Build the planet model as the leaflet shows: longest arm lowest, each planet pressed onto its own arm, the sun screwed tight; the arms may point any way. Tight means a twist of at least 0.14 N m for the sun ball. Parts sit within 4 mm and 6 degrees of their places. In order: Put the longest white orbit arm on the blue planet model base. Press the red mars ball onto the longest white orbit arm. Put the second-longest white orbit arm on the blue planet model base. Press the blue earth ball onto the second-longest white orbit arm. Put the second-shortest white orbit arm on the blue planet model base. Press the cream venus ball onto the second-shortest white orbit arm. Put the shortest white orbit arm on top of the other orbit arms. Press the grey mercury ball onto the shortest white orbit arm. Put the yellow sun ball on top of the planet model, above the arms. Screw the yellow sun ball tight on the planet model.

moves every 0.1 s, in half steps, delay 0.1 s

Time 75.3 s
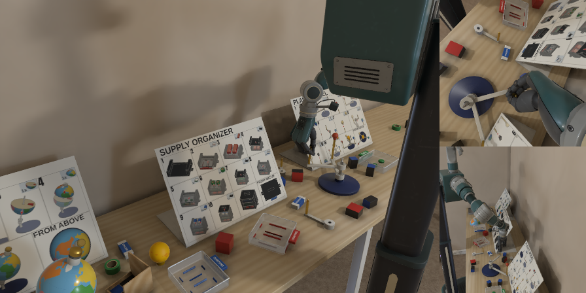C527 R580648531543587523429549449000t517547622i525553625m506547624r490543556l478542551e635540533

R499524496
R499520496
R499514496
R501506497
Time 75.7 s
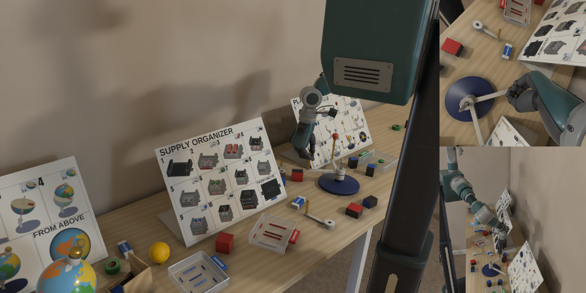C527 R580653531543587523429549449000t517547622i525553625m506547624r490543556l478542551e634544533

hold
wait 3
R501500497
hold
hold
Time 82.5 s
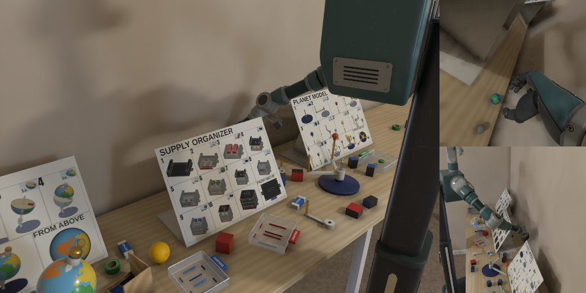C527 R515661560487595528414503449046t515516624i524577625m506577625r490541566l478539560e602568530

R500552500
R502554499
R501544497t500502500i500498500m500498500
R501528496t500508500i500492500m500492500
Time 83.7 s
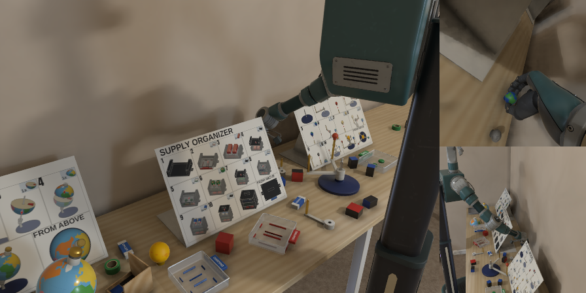C527 R516675560487595528414503450023t515529623i524567625m506567624r490540563l479539556e593578523

Rr500500497l500500498
R501492497r500500497l500500498
R499482498
R499468498t501516495r500501497l500501498
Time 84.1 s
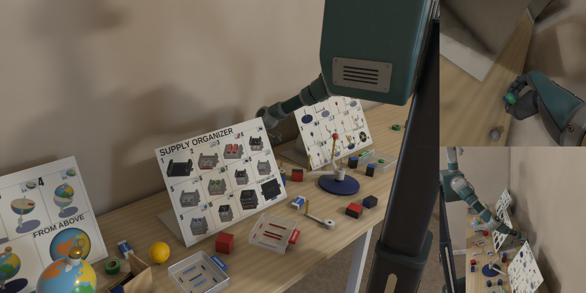C527 R516674560487595528414503449023t515528623i524566625m506566625r491540559l479539554e594578523

R499452498
R503440497500502500500e533458532
R507430496500504500500r499501499l500501499
R518422503500508500500
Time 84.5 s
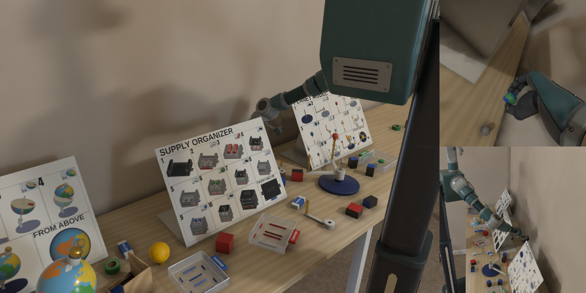C527 R516664561487595529413503450023t515528623i524566625m506566625r491541557l479540552e600572528

R530418508500512500500
R534418508500516500500r500502499l500501499
R533424506498516501500
R527436506498514501500
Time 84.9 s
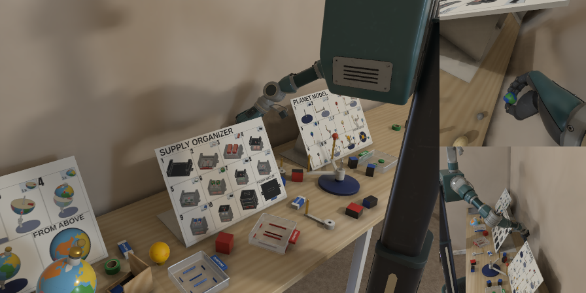C527 R522647563490595530409503459023t515528623i524566625m506566625r490543556l478542551e611559534

R521450506500512500500
R514466504500508500500
R507478502500504500500
R504490499
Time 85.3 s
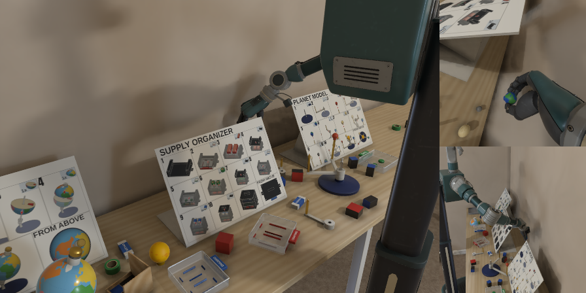C527 R526638564492595530406503466023t515528623i524566625m506566625r490543556l478542551e619551536

R501496497
hold
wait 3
R498498494
hold
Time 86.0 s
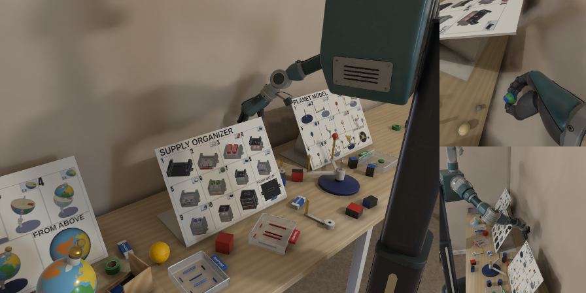C527 R526637565492595530406503466023t515528623i524566625m506566625r490543556l478542551e619550536

hold
hold
B497501498
B488504492
B476509483
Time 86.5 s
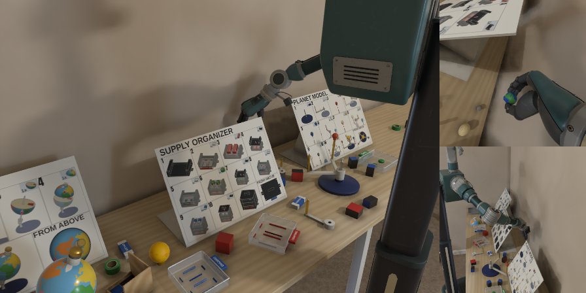C527 R527637565492595530406503466023t515528623i524566625m506566625r490543556l478542551e620550536

B463514474
B453518467
B446521462
B442523459
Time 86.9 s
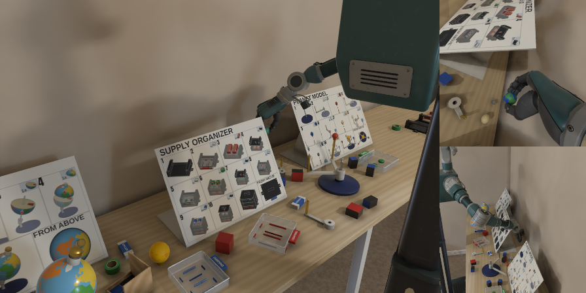C527 R545637555494595531404503473023t515528623i524566625m506566625r490543556l478542551e636550520

B441523459
B443522461
B449520464
B457517469
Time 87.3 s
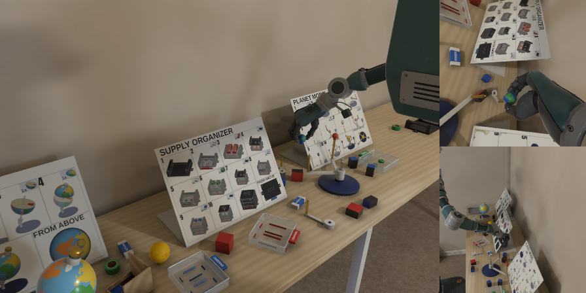C527 R575637535498595531401503485023t515528623i524566625m506566625r490543556l478542551e661550489

B467513476
B478508484
B490503493
hold
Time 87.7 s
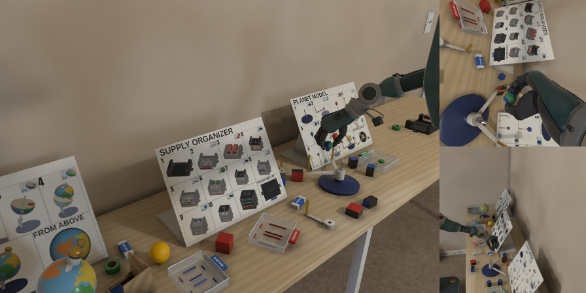C527 R592637520500595532400503492023t515528623i524566625m506566625r490543556l478542551e674550469

hold
hold
hold
hold
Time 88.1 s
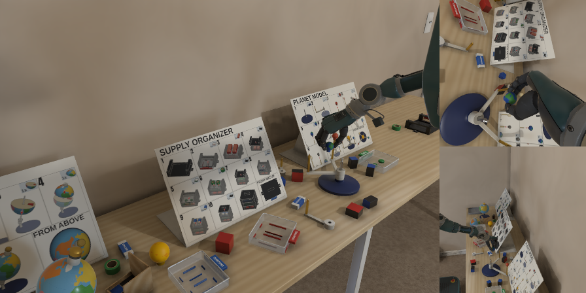C527 R592638522500595531400503492023t515528623i524566625m506566625r490543556l478542551e674550469

hold
hold
hold
hold
